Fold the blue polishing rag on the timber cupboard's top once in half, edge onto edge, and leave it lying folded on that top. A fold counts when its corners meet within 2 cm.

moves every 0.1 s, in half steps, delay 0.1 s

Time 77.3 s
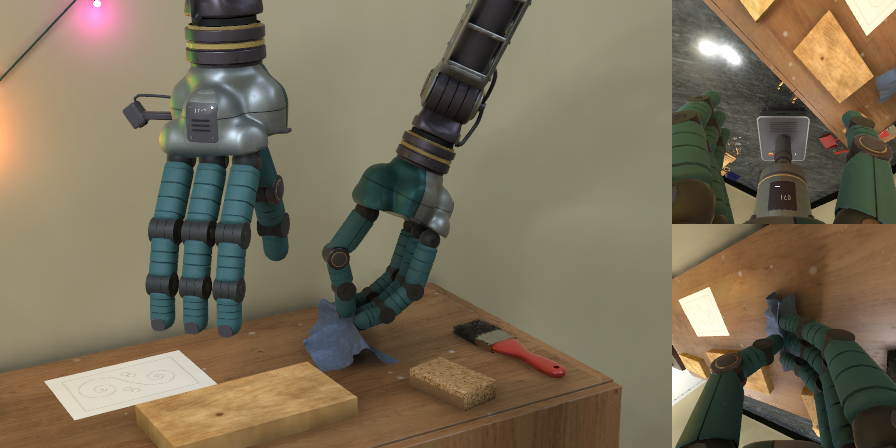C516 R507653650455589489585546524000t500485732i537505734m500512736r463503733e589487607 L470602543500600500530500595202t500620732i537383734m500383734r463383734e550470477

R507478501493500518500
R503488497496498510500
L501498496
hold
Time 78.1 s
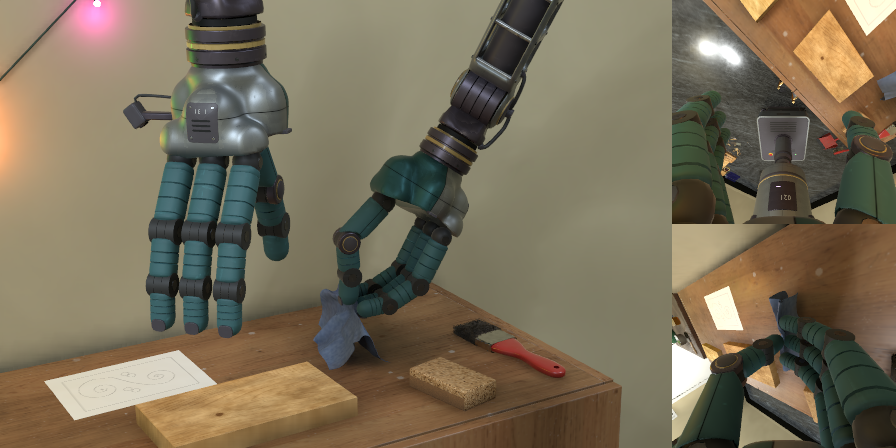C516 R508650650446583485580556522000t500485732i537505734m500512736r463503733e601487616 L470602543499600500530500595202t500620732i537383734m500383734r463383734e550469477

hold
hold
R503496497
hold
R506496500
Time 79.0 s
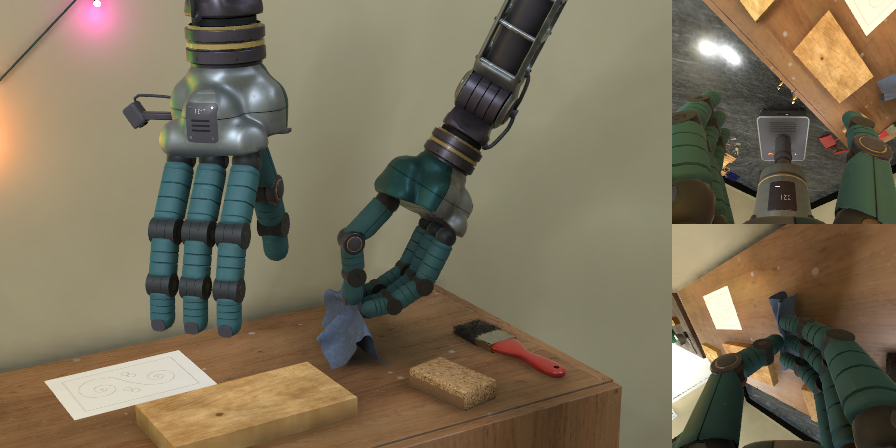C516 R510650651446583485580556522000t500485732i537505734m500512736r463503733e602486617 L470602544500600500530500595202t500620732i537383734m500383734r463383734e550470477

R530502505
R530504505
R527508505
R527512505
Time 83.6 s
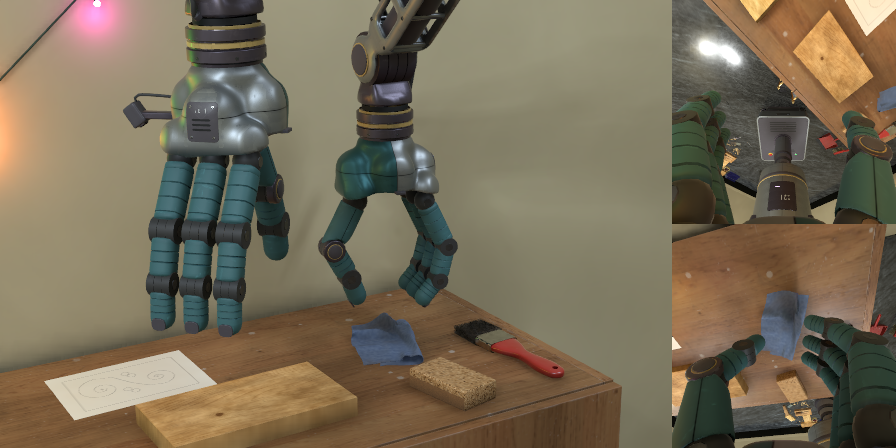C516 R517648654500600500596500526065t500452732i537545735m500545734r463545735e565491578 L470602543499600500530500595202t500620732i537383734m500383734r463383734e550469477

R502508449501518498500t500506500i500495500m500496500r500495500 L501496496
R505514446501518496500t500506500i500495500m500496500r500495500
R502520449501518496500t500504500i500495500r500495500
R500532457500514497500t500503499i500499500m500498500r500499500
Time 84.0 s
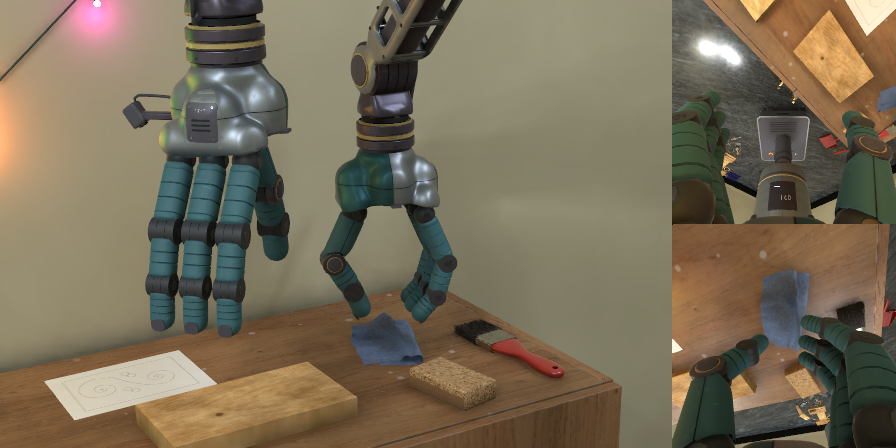C516 R518650644501600501599499514051t500459732i537539734m500538734r463539734e562490570 L470602543500600500530500595202t500620732i537383734m500383734r463383734e550469477

R502538470498510496500t500501500i500499500r500498500
R502532483i500499500r500499500 L503496500
R501522493
R501508498 L503496497
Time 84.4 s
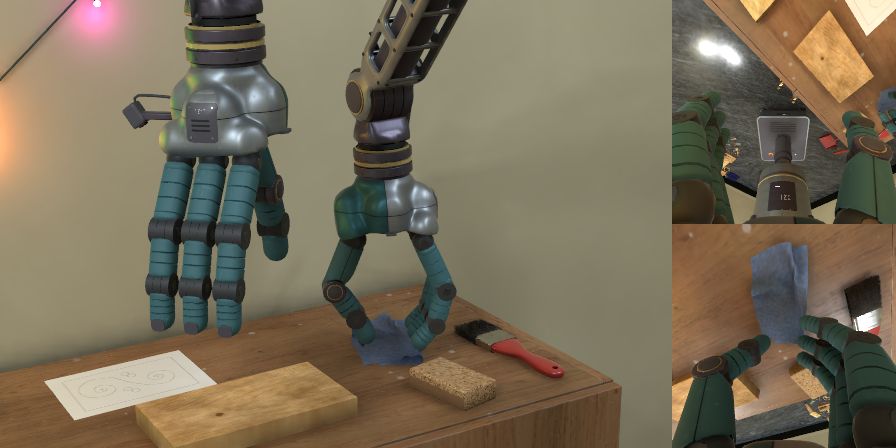C516 R518658638504600500600496506046t500461732i537537734m500536734r463536734e558495567 L470602543499600500530500595202t500620732i537383734m500383734r463383734e550469477

hold
hold
R503494497501500498500
hold
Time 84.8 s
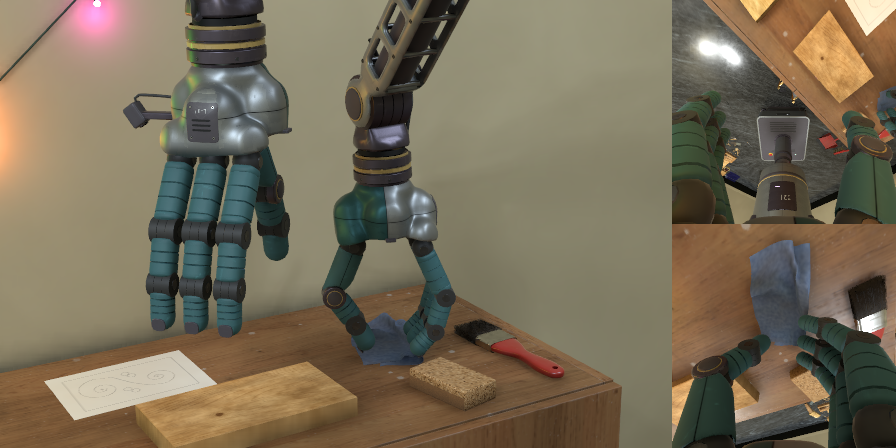C516 R518660638504600500600496506046t500461732i537536734m500536734r463536734e558496568 L470602543499600500530500595202t500620732i537383734m500383734r463383734e550469477

hold
hold
hold
R500498497
R500504497500500503500
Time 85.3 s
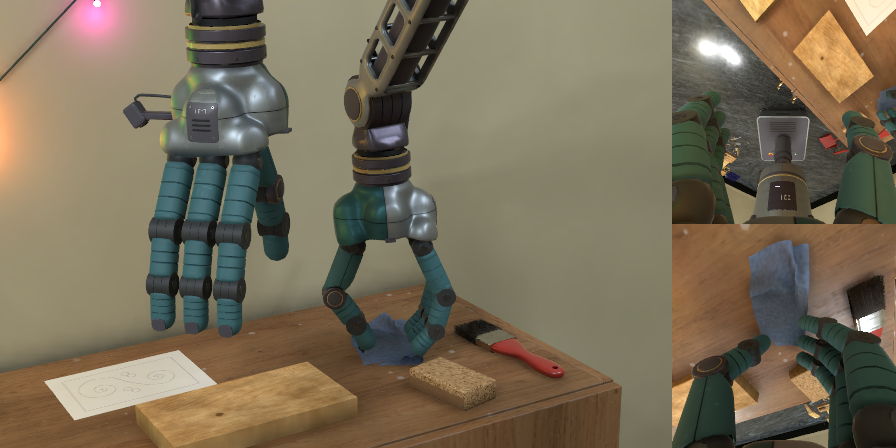C516 R518660638504600500600496506046t500461732i537536734m500536734r463536734e557496567 L470602543499600500530500595202t500620732i537383734m500383734r463383734e550469477

R500506497
R501506498
R501504498
R503504497
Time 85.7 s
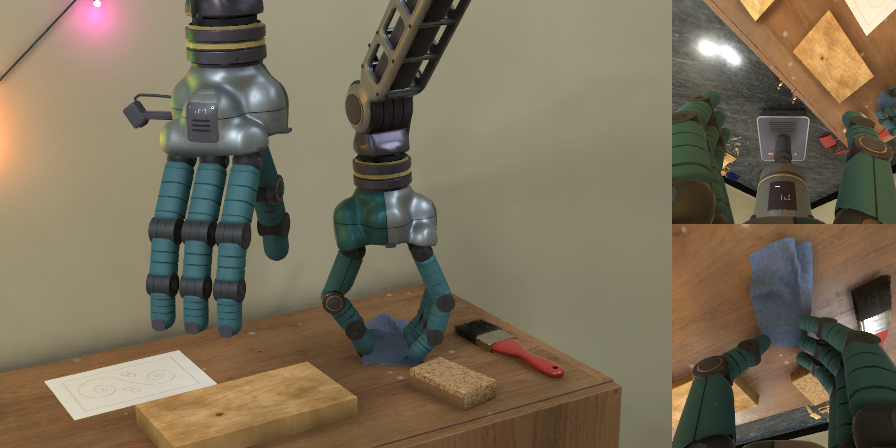C516 R518662638503600500600497506046t500461732i537536734m500536734r463536734e557497568 L470602543499600500530500595202t500620732i537383734m500383734r463383734e550469477

R503504497
R501504498
R501504498
R501496498
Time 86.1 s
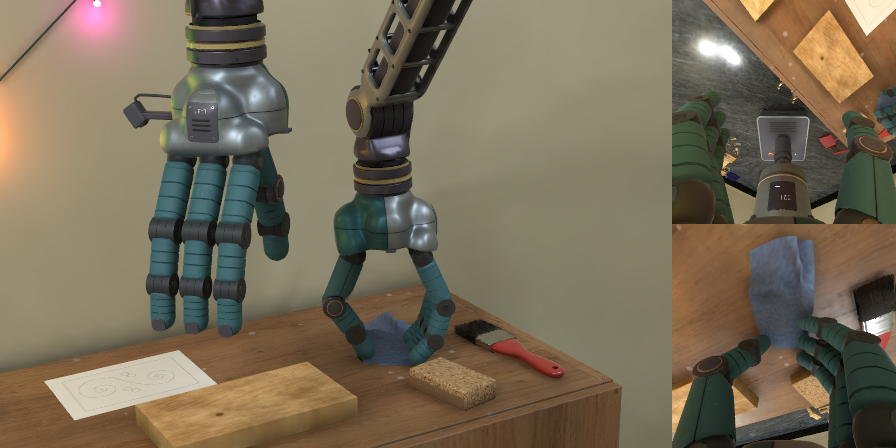C516 R518664638503600500600497506046t500462732i537536734m500536734r463536734e557498568 L470602543499600500530500595202t500620732i537383734m500383734r463383734e550469477

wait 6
R501498498
hold
hold
R503500497t500503500i500498500m500498500r500498500
R504498498501500498500t500508500i500492500m500493500r500492500
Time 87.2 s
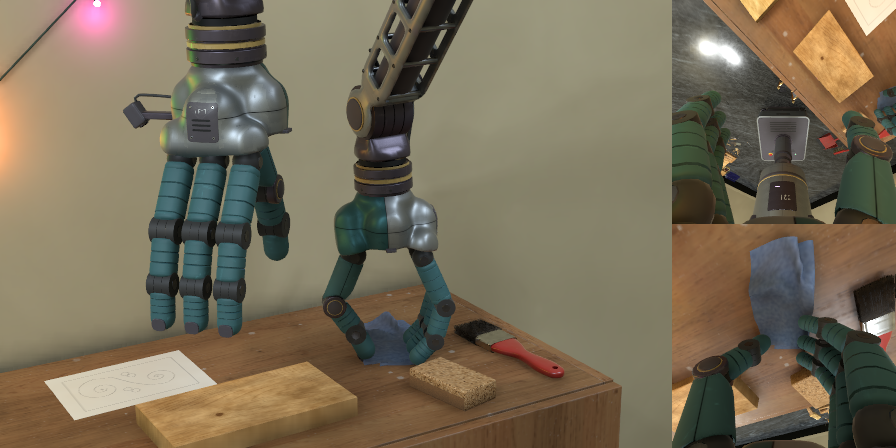C516 R518664638503600500600497506046t500462732i537536734m500536734r463536734e557498569 L470602543499600500530500595202t500620732i537383734m500383734r463383734e550469477

R507498498501500496500t500501500i500501500m500501500r500500501
R510498498t500505499i500498500m500498500r500498500
R511498496t500508498i500496499m500496499r500496499
R513500498500500497500t500512497i500493499m500493499r500493498
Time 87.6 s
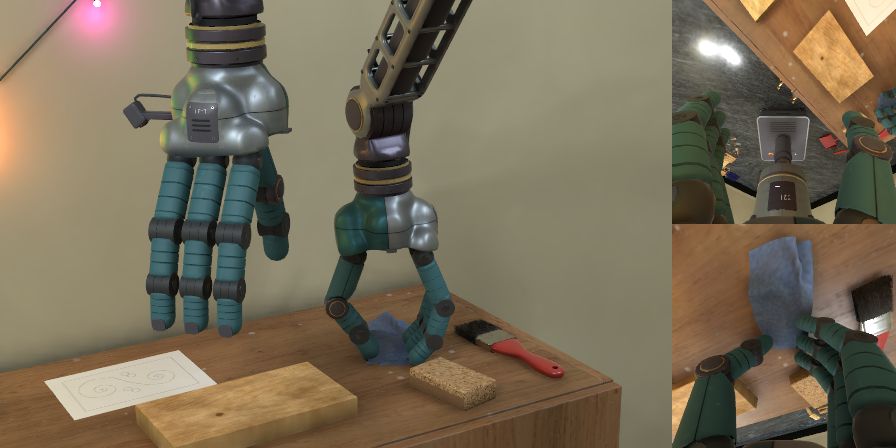C516 R519663638504600501600496506040t500466732i537533734m500534734r463533735e557498568 L470602543499600500530500595202t500620732i537383734m500383734r463383734e550469477

R511498499
R508496499t500507498i500496499m500496499r500496499
R507496498501500498500t500504499i500496499m500496499r500497499
Rt500503500r500497500
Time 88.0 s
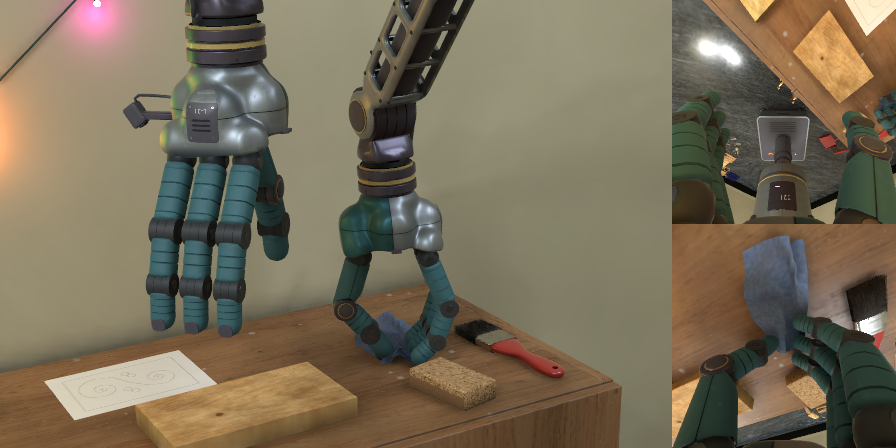C516 R521664638505600500600495506022t500477729i537527733m500527733r463526733e557498568 L470602543499600500530500595202t500620732i537383734m500383734r463383734e550469477

Rt500503500i500497500m500497500r500497500
hold
Rt500503499i500497500m500498500r500497500
Rt500502500i500498500m500498500r500498500
R501490498t500496501i500502501m500502501r500502501
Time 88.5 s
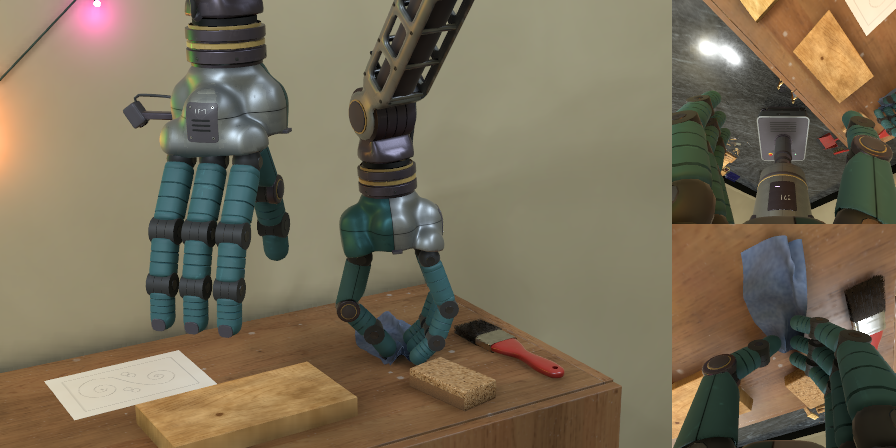C516 R521664638506600501600494506014t500481728i537522733m500523733r463522733e557498567 L470602543499600500530500595202t500620732i537383734m500383734r463383734e550469477

R501486498t500487502i500510501m500509501r500510501
R501478498t500481503i500514501m500513501r500514501
R501472498500498500500t500483503i500512501m500511501r500512501
R501464511499496502500
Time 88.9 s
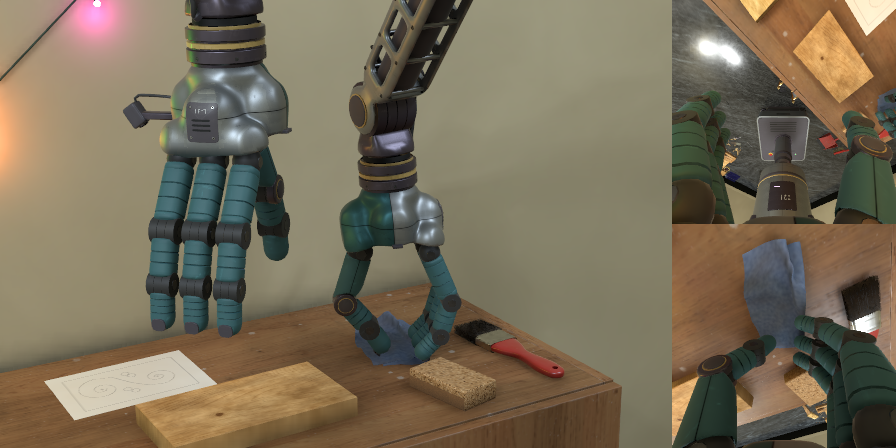C516 R521661638506600501600494506035t500468731i537532734m500532734r463532734e557497567 L470602543500600500530500595202t500620732i537383734m500383734r463383734e550469477

R502460528497492503500t500495501
R500466548499490502500
R493474563499488502500
R486488568499488502500
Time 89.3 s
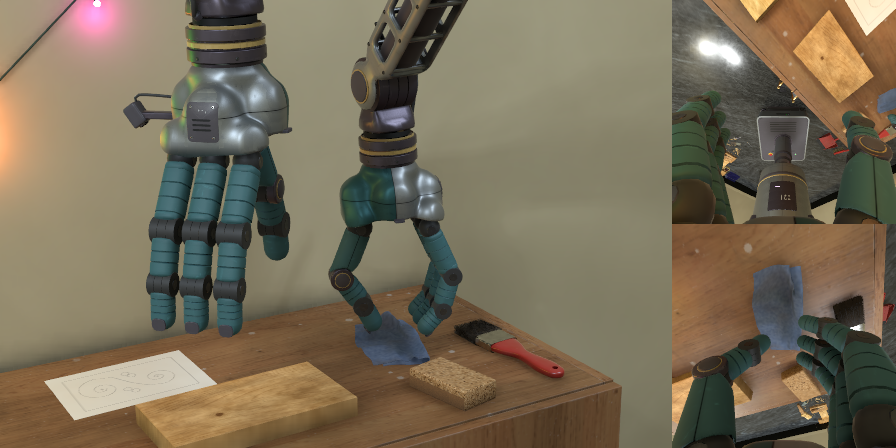C516 R521654646505600500599495513046t500461732i537536734m500536734r463536734e560493571 L470602543499600500530500595202t500620732i537383734m500383734r463383734e550469477

R484500571500490500500
R483510568502492501500
R486514565502494501500
R492512552503494503500
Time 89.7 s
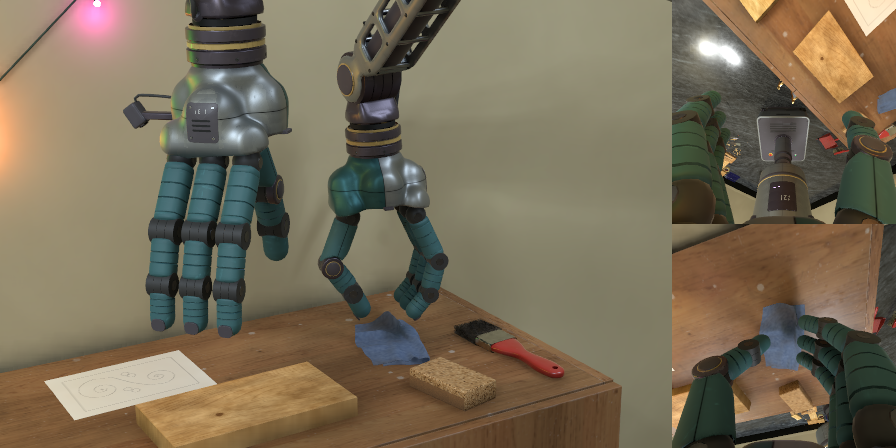C516 R517655661506600500598495520046t500461732i537536734m500536734r463536734e560502581 L470603543499600500530500595202t500620732i537383734m500383734r463383734e550469477

R495508533
R497502513
hold
hold
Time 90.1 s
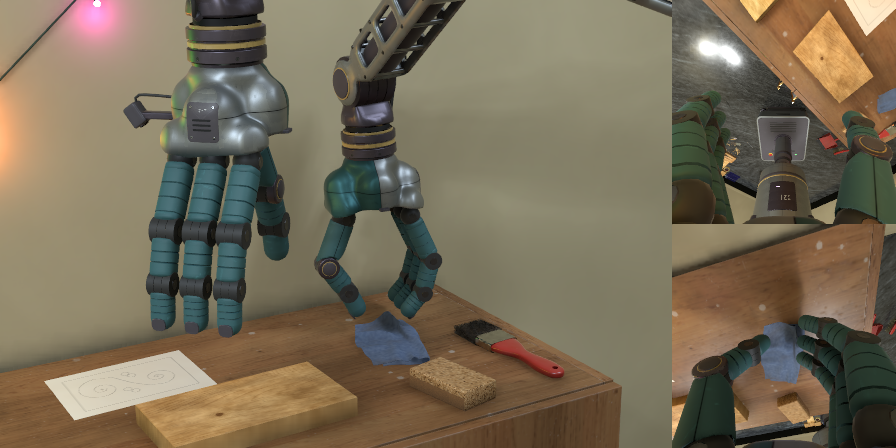C516 R515658668505600500597495522046t500461732i537536734m500536734r463536734e560509587 L470602543499600500530500595202t500620732i537383734m500383734r463383734e550469477

hold
R501496498
R504500501
R507502501500500503500
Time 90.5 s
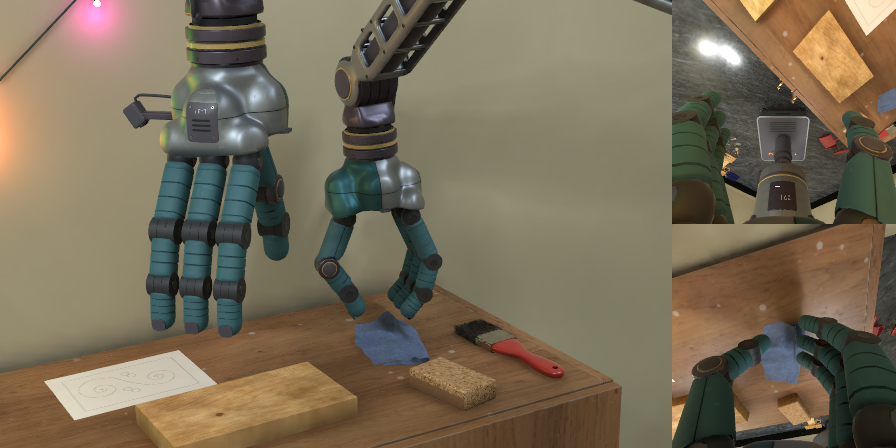C516 R515658668504600501597495522046t500461732i537536734m500536734r463536734e560508587 L470602543499600500530500595202t500620732i537383734m500383734r463383734e550469477

R506506500
R504506498
R500506497
R500504497
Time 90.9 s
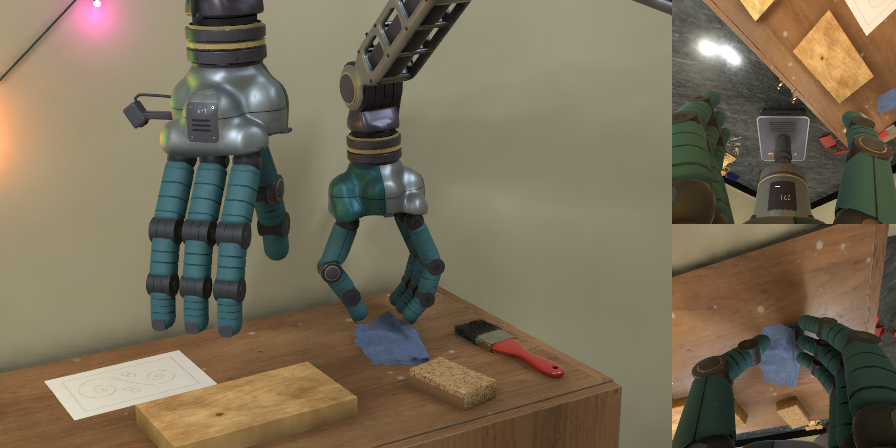C516 R516660668503600501597497522046t500461732i537536734m500536734r463536734e561508588 L470602543499600500530500595202t500620732i537383734m500383734r463383734e550469477

R501504498
R501504498
R501504498
R503504497
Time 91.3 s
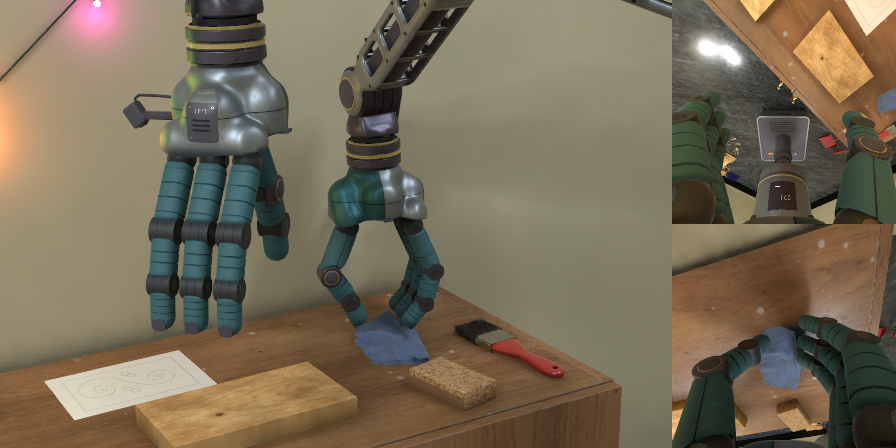C516 R516662668503600501597497522046t500461732i537536734m500536734r463536734e560510588 L470602543499600500530500595202t500620732i537383734m500383734r463383734e550469477

R503504497
R503504497
R501504498
R501504498
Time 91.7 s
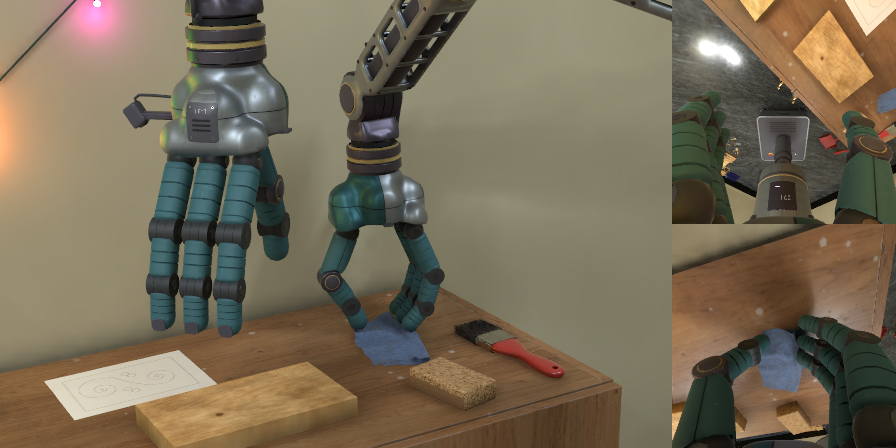C516 R516664668503600501597497522046t500461732i537536734m500536734r463536734e560511588 L470602543499600500530500595202t500620732i537383734m500383734r463383734e550469477

R503496497
hold
hold
hold
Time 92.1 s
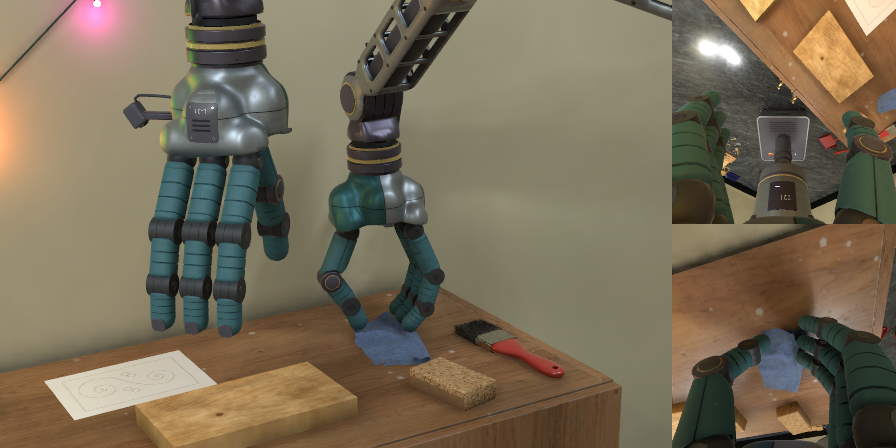C516 R516663668503600501597497522046t500461732i537536734m500536734r463536734e560510589 L470602543499600500530500595202t500620732i537383734m500383734r463383734e550469477

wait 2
Rt500504500i500496500m500497500r500497500
R504496498501502498500t500510500i500491500m500491500r500491500
R508498499t500503499i500499500m500499500r500499500
R508498499500500497500t500507498i500497499m500497499r500497499
R510498501t500510497i500495499m500495499r500495499
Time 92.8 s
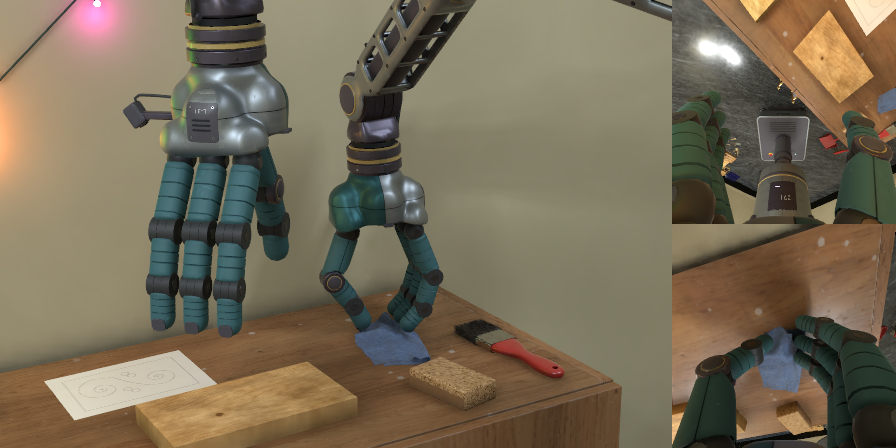C516 R516664668504600501598496521035t500467732i537530735m500530734r463530734e560511588 L470602543499600500530500595202t500620732i537383734m500383734r463383734e550469477

R510498501501500498500r500493499
R510496501501500498500t500508498i500495499
R507496498t500505499i500496499m500497499r500497499
R505496497501500498500t500504499m500497499r500497499
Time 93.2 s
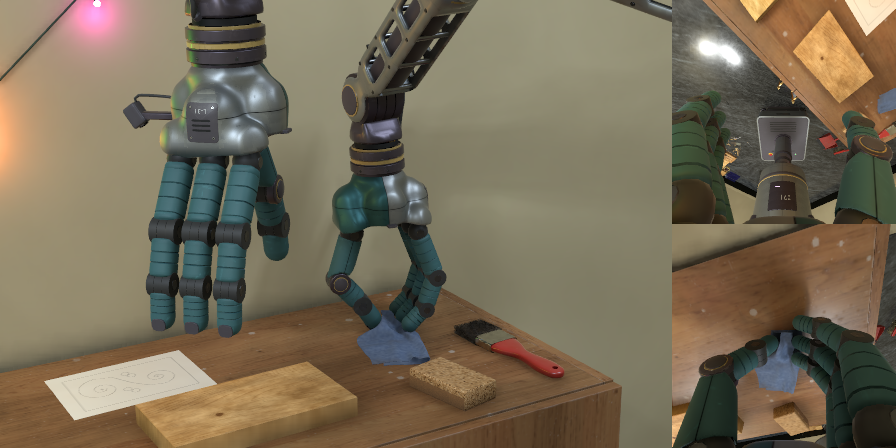C516 R518664669505600501598495522022t500476729i537526733m500526733r463525733e560511588 L470602543499600500530500595202t500620732i537383734m500383734r463383734e550469477

Ri500497500m500497500r500497500
Rt500503500
R501496498i500498500m500498500
Rr500499500
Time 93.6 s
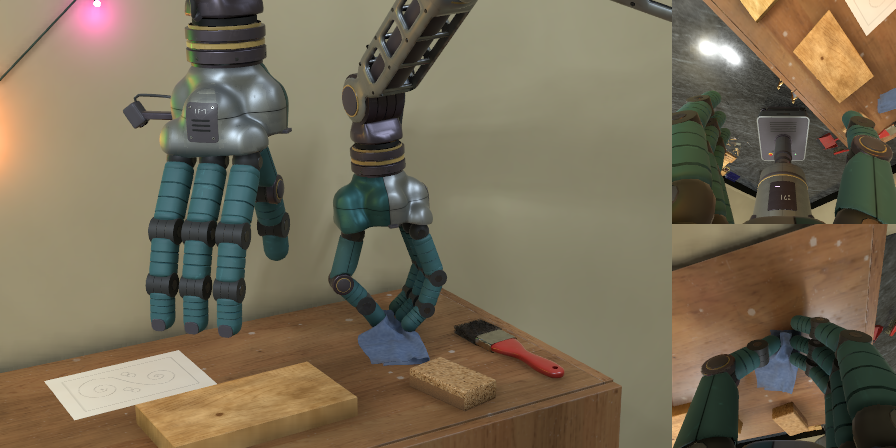C516 R519664669506600502597494522016t500479728i537523733m500523733r463523733e560511588 L470602543499600500530500595202t500620732i537383734m500383734r463383734e550469477

Rt500498501
Rt500497502i500500501m500500501r500501501
R503494497t500496502i500501501m500501501
R503488497t500493502i500504501m500504501r500504501
R501482498t500489502i500508501m500507501r500507501
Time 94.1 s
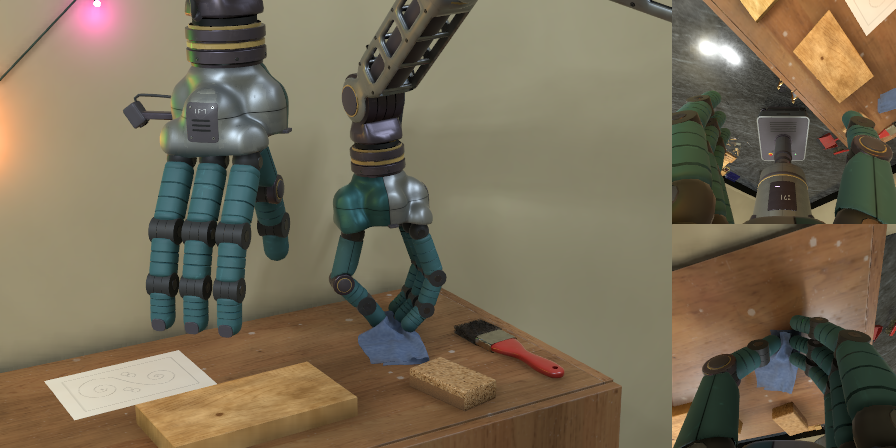C516 R519664669506600502597494522016t500479730i537523734m500523734r463523734e560511588 L470602543499600500530500595202t500620732i537383734m500383734r463383734e550469477

R500476497t500487502i500509501m500509501r500509501
R501468496i500507500
R500460497i500504500r500504500
R501452498
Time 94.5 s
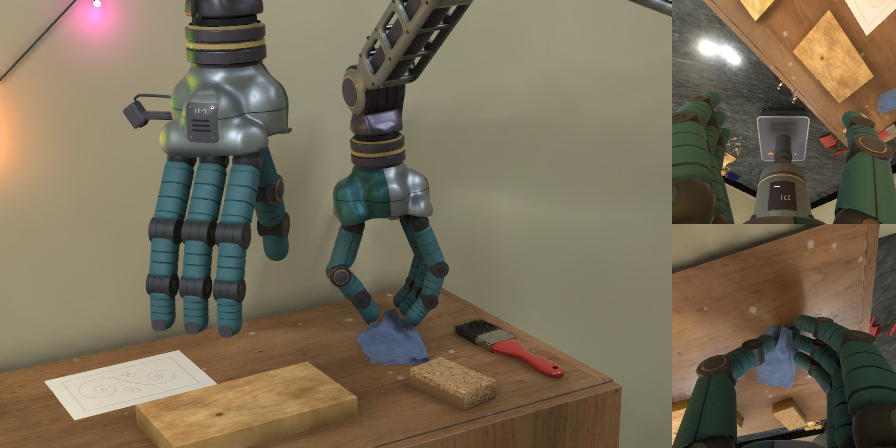C516 R519660669506600502597494521036t500467732i537531735m500531735r463531735e560508587 L470602543500600500530500595202t500620732i537383734m500383734r463383734e550469477

R501448498
R501450498
R501468498
hold
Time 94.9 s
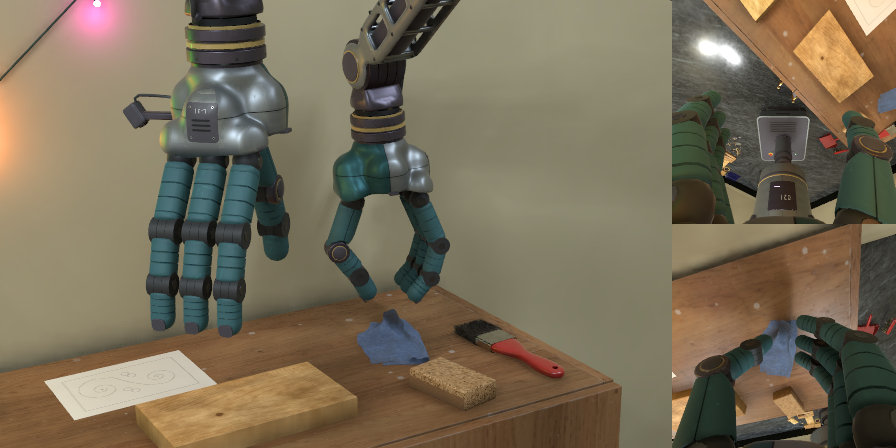C516 R519650669505600502598495521039t500465732i537533734m500532735r463533735e562502585 L470602543500600500530500595202t500620732i537383734m500383734r463383734e550469477

hold
hold
hold
R504498498500500497500
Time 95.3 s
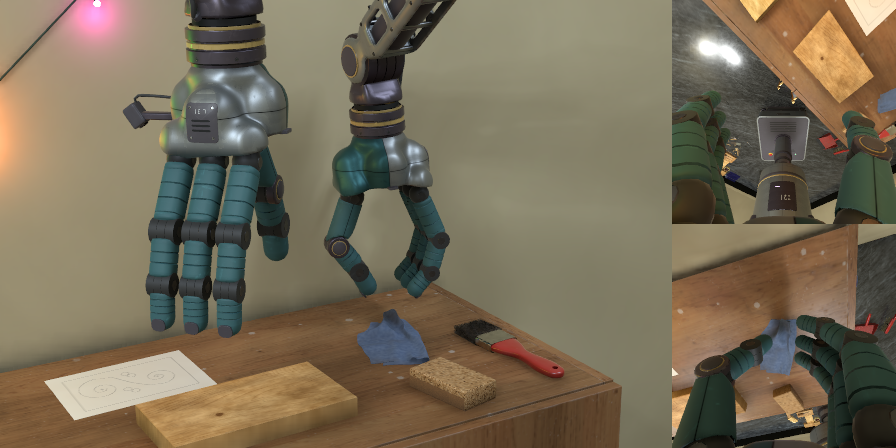C516 R519649669506600502598494521039t500465732i537533734m500532735r463533735e562502585 L470603543500600500530500595202t500620732i537383734m500383734r463383734e550469477

R506502500501502496500
R507506501501502496500
R507506501500502497500
R507504501500502497500
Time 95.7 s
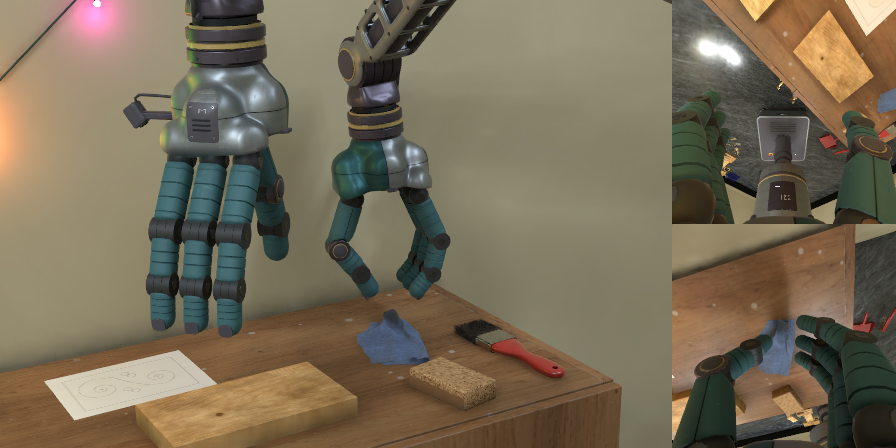C516 R520650669508600502597492521039t500465732i537533734m500532735r463533735e561504585 L470602543499600500530500595202t500620732i537383734m500383734r463383734e550469477

R507504501501502496500
R507506501
R507506501501502496500
R506506500501502496500
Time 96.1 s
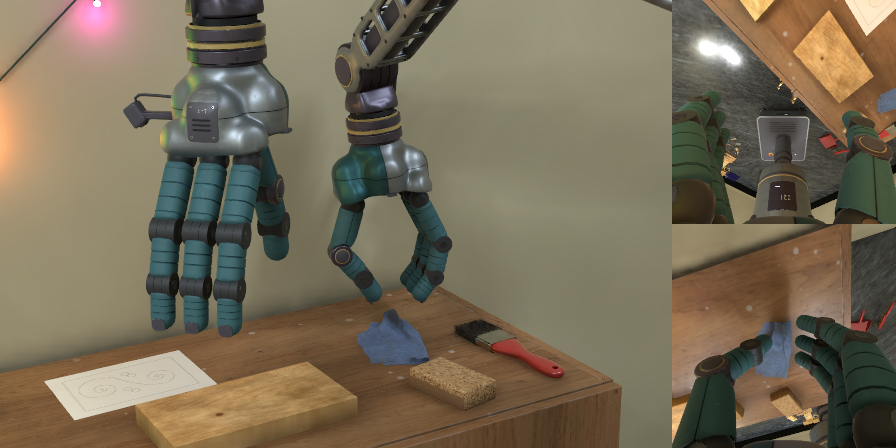C516 R521652670511599502597489519039t500465732i537533734m500532735r463533735e560506586 L470602543499600500530500595202t500620732i537383734m500383734r463383734e550469477

R501506498501500496500
R501506498501500496500
R503508497501500496500
R501508496501500496500
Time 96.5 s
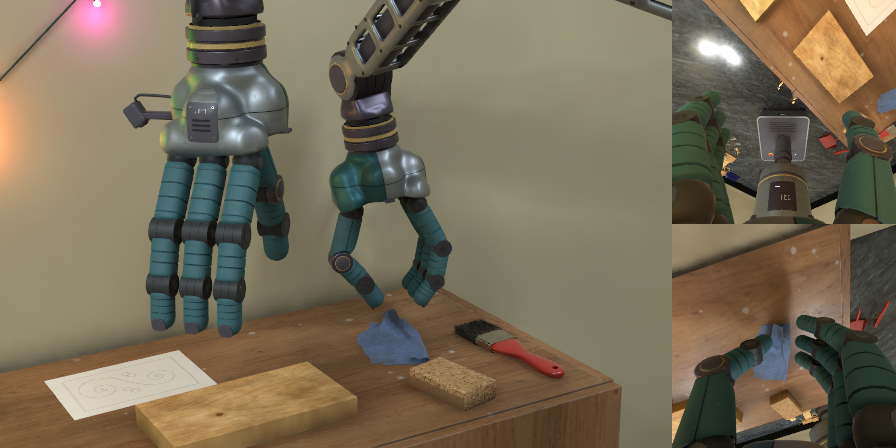C516 R522655670515599502597485518039t500465732i537533734m500532735r463533735e559510585 L470602543499600500530500595202t500620732i537383734m500383734r463383734e550469477

R500506497502500494500
R500506497
R500508497501500498500
R501508498501500498500
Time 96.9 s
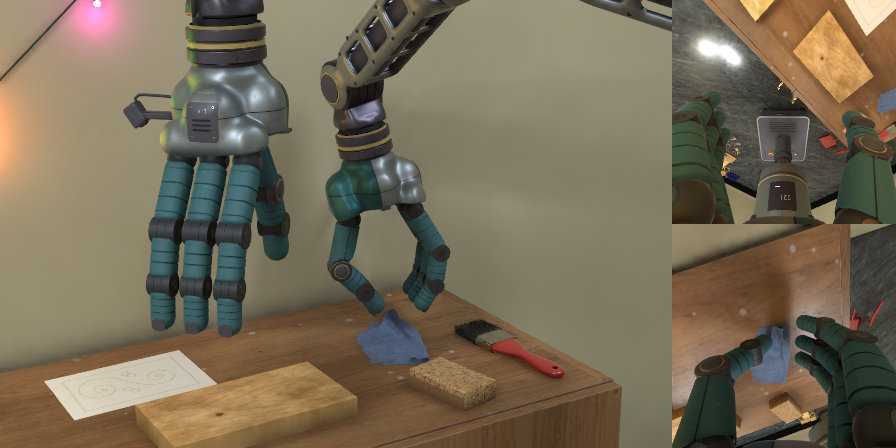C516 R522657670518598503597482518039t500465732i537533734m500532735r463533735e557514585 L470602543499600500530500595202t500620732i537383734m500383734r463383734e550469477

R501508498
R501508496
R501506496
R503504497
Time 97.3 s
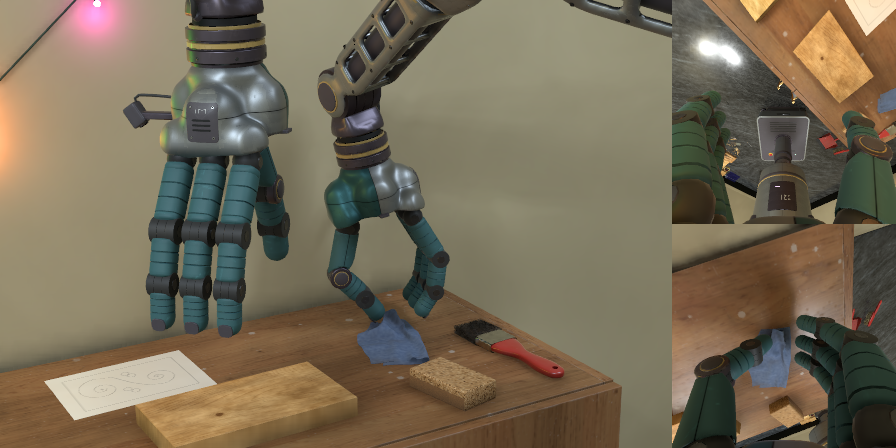C516 R522660670519598503596481518039t500465732i537533734m500532735r463533735e556517585 L470602543499600500530500595202t500620732i537383734m500383734r463383734e550469477

R501504498
R501504498
R500502497
R500502497
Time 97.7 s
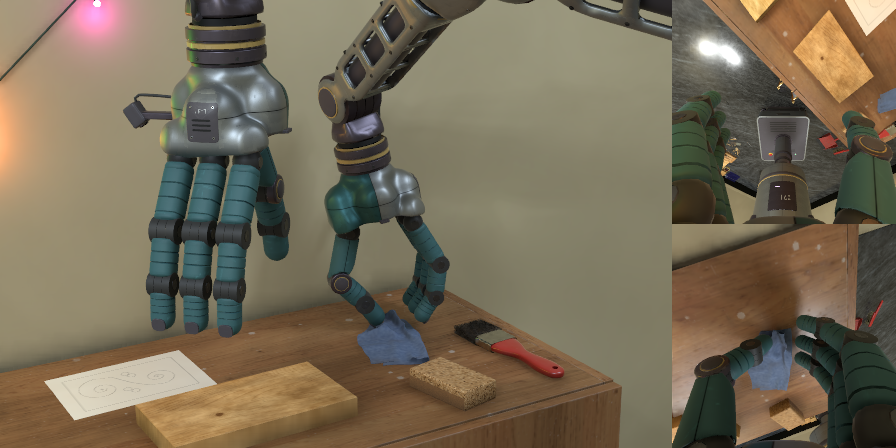C516 R522662670519598503596481518039t500465732i537533734m500532735r463533735e556518585 L470602543499600500530500595202t500620732i537383734m500383734r463383734e550469477

R503496497
hold
hold
hold
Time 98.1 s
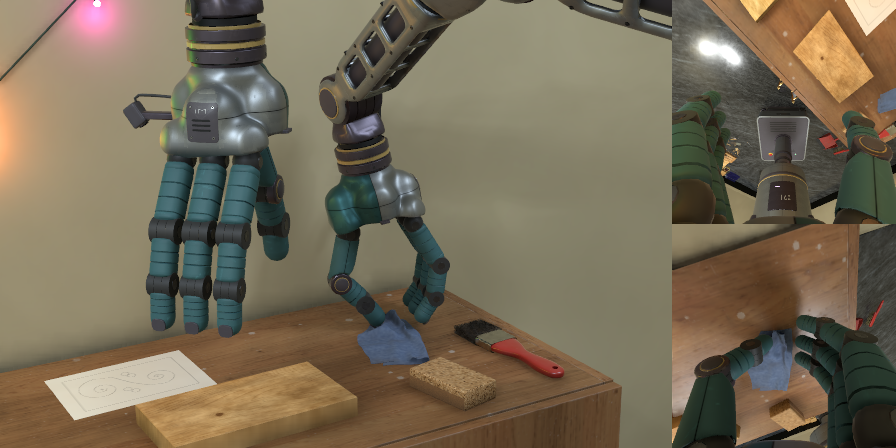C516 R522662670519598503596481518039t500465732i537533734m500532735r463533735e556518585 L470602543499600500530500595202t500620732i537383734m500383734r463383734e550469477

Rt500499500
hold
hold
Rt500498500
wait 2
R497498497t500503500i500496500m500495500r500496500
R495500496t500509500i500491500m500490500r500490500
R495500496t500511500i500489500m500494500r500489500
R495500496t500505501i500495500m500494500r500494500
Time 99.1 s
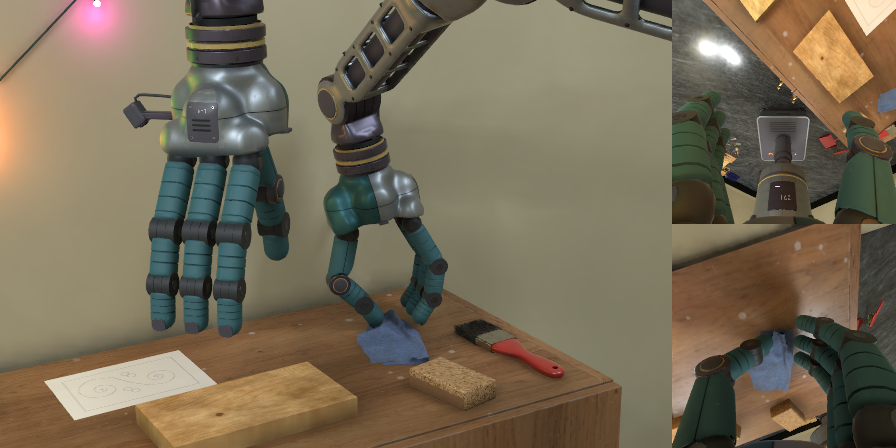C516 R521662670519598503596481518033t500467731i537529735m500529735r463529735e556518585 L470602543499600500530500595202t500620732i537383734m500383734r463383734e550469477

R495498496t500504501i500496500m500496500r500496500
R495498496t500501500i500499500m500498500
R495500496t500503499i500497499m500497499r500496499
R497500497500500503500t500501500i500499500r500499500
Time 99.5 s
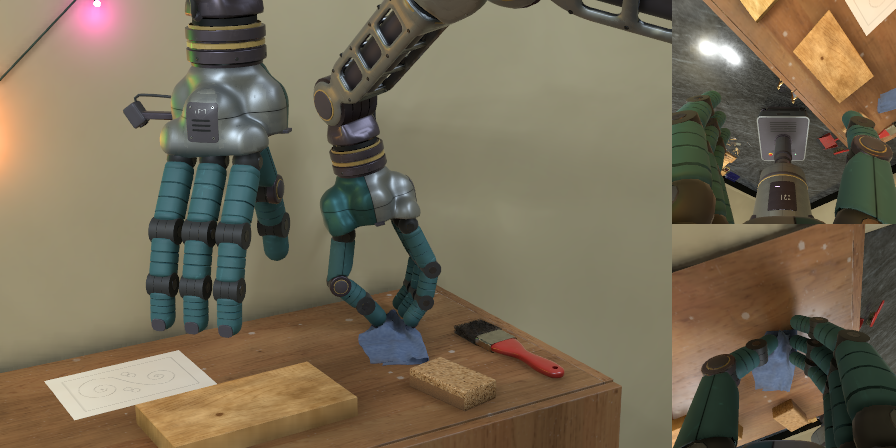C516 R520663670519598503596481518019t500475732i537523735m500522735r463522735e555519585 L470602543499600500530500595202t500620732i537383734m500383734r463383734e550469477

R500500497501500508500t500503499i500498499m500497499r500498499
R504498498499500513500t500505499i500497499m500496499r500497499
hold
R503496497499500504500t500502500
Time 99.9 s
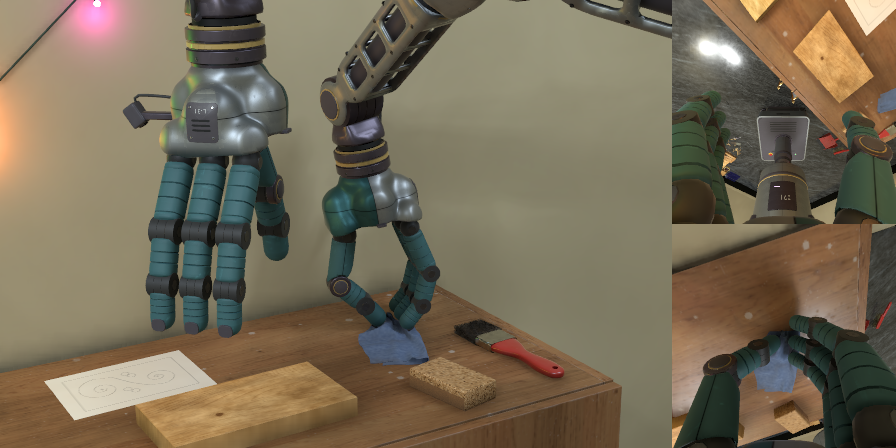C516 R519663670514599503597486518012t500479730i537521734m500520734r463519734e557516586 L470602543500600500530500595202t500620732i537383734m500383734r463383734e550469477

Ri500499500
Rt500498501
Ri500500501m500500501r500501501
Rt500497501i500501501m500501501
R503494500
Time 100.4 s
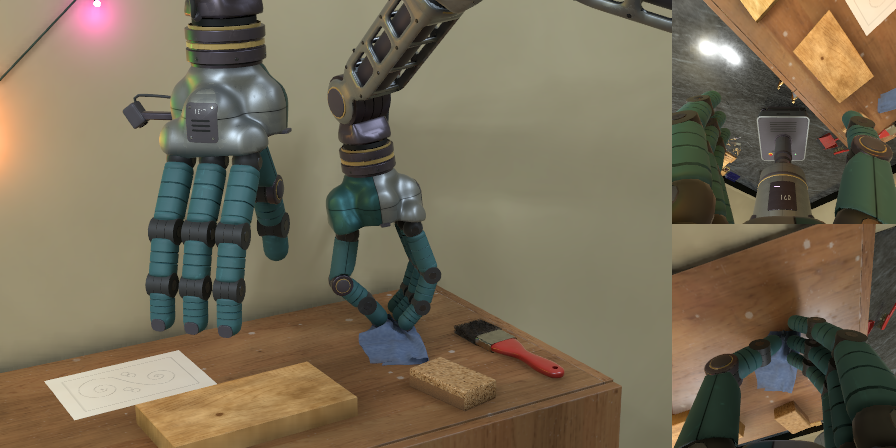C516 R519663670512599502598488518009t500481730i537519734m500518734r463518734e557515587 L470602543499600500530500595202t500620732i537383734m500383734r463383734e550469477

Rt500498501
R503496500
Rt500499501
R501496498
hold
R501498498500500503500
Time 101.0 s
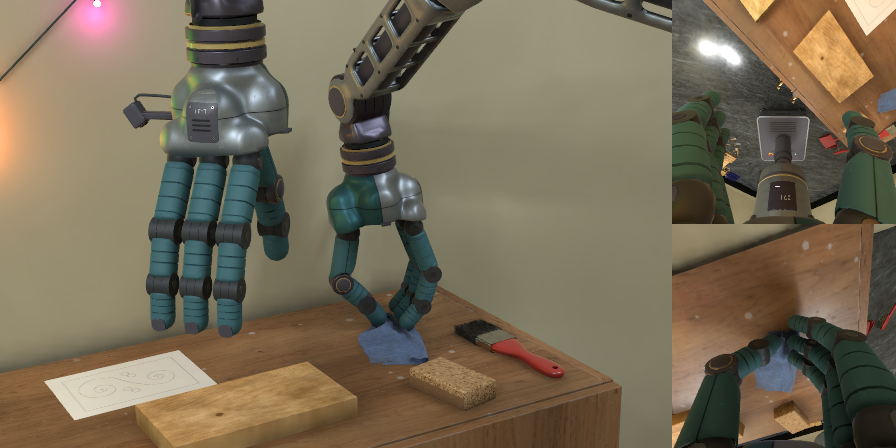C516 R519663670512599502598488518011t500479731i537519734m500518734r463519734e558515587 L470602543499600500530500595202t500620732i537383734m500383734r463383734e550469477

R504500498499500510500
R506500500498500511500
hold
hold
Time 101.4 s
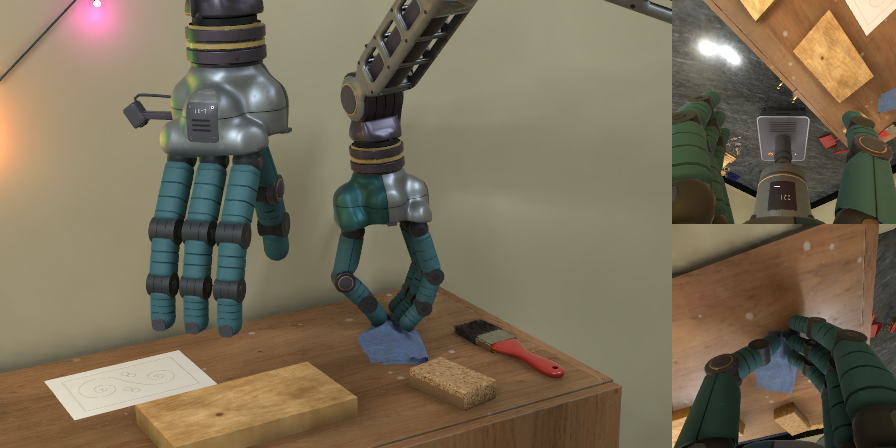C516 R519663670506600501598494519011t500480731i537519734m500518734r463519734e560512589 L470602543500600500530500595202t500620732i537383734m500383734r463383734e550469477

hold
R501498496500500500500
R505498497500500503500t500494501i500504500m500504500r500504500
R508498497t500487501i500512500m500512500r500512500
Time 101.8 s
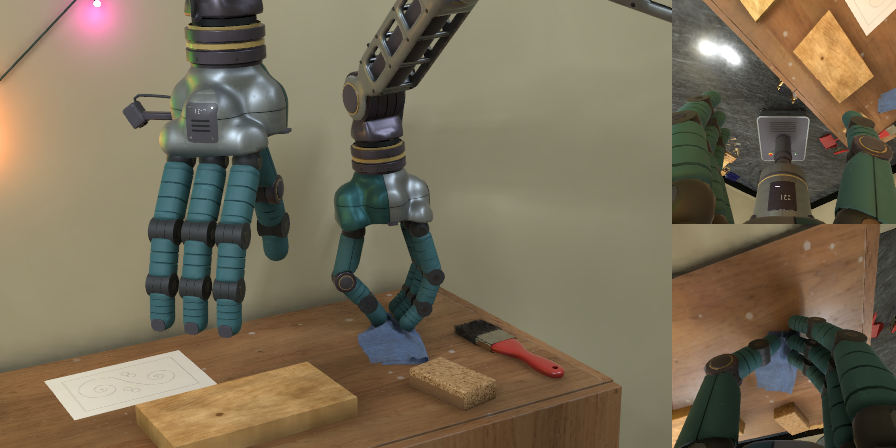C516 R519664670506600501598494519010t500480731i537519734m500519734r463519734e560511589 L470602543500600500530500595202t500620732i537383734m500383734r463383734e550469477

R510498498t500482501i500516500m500517500r500517500
R508498497499500502500t500483500i500514500m500515500r500515500
R508498497t500485500r500510500
R510498498t500488500r500504500
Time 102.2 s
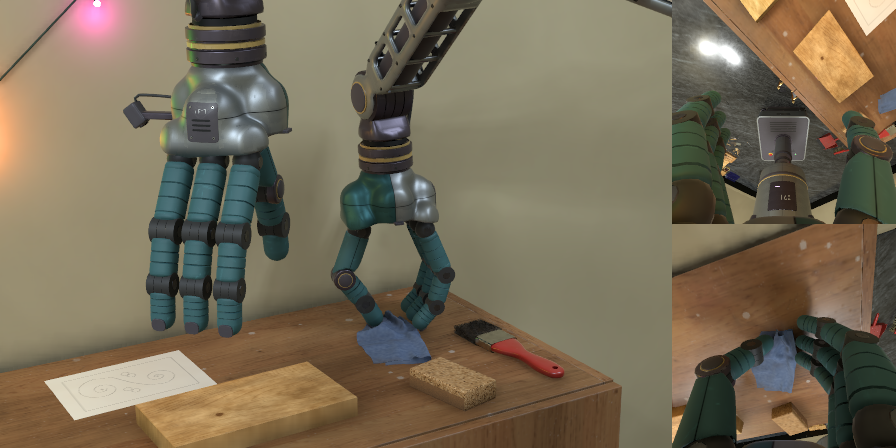C516 R521664670504600501598496518042t500465731i537535734m500535734r463535734e562509590 L470602543499600500530500595202t500620732i537383734m500383734r463383734e550469477

R507498498t500491501r500501500
R507498498500500503500
R507498498
R510498498t500498501
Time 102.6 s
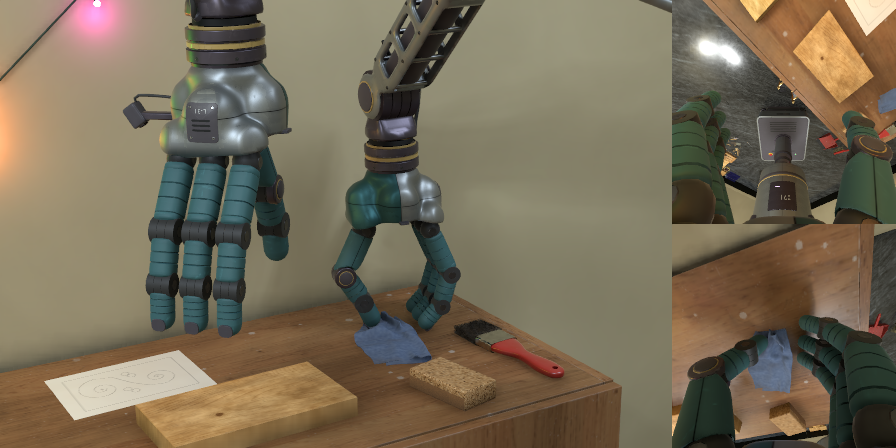C516 R523664671502600501598498519052t500456731i537537734m500537734r463537734e563508591 L470602543500600500530500595202t500620732i537383734m500383734r463383734e550469477

R507496498t500500501
Rt500502501
hold
Rt500504500
Rt500504500
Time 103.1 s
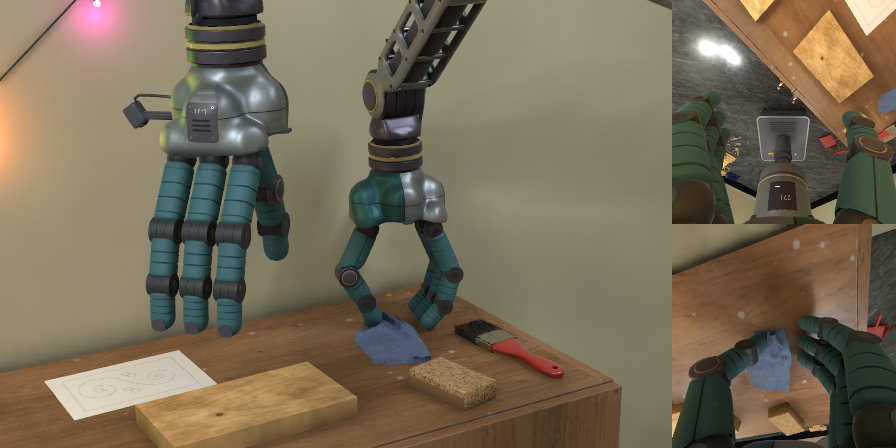C516 R523663671502600500598498519053t500456733i537537734m500537734r463537734e563507592 L470602543499600500530500595202t500620732i537383734m500383734r463383734e550469477

Ri500501500m500501500r500501500
R503490497
R503482497
R503470497
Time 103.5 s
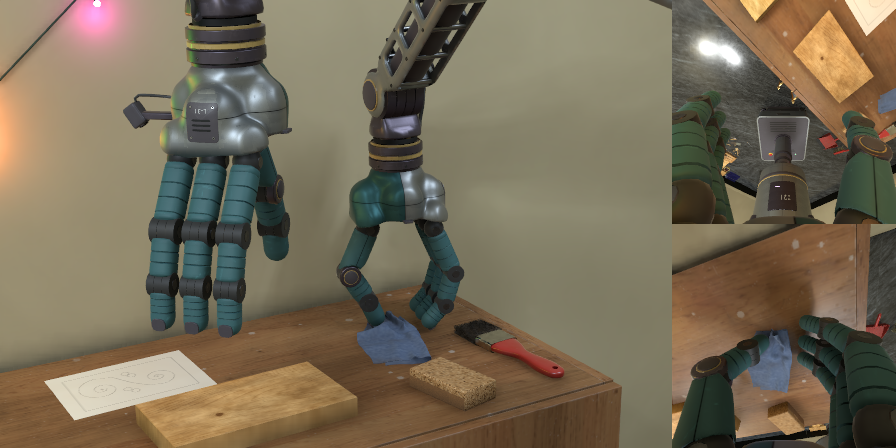C516 R524663671502600500598498519050t500459732i537538734m500538734r463538734e564507592 L470602543499600500530500595202t500620732i537383734m500383734r463383734e550469477

R502460491
R500454476500502500500
R497456460500504497500
R489466445501508493500
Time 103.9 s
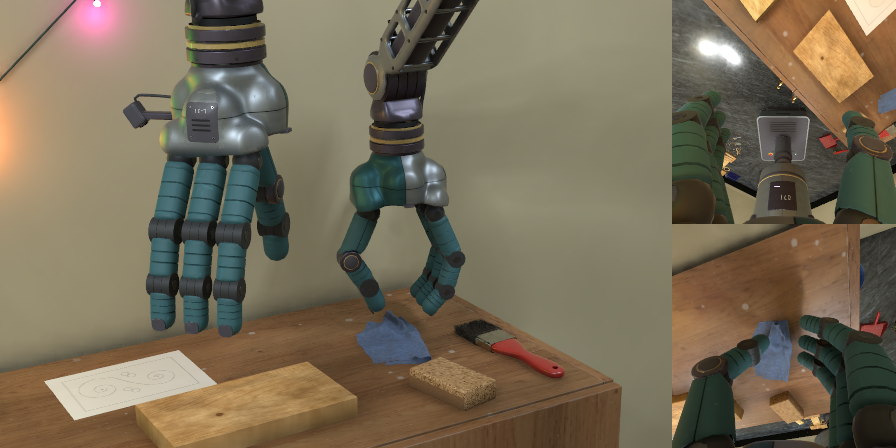C516 R524655668502600501598498517050t500460732i537538734m500538734r463538734e565501589 L470602543500600500530500595202t500620732i537383734m500383734r463383734e550469477

R484480433501510490500
R484494425501510490500
R488502426501510493500
R494506431498510496500
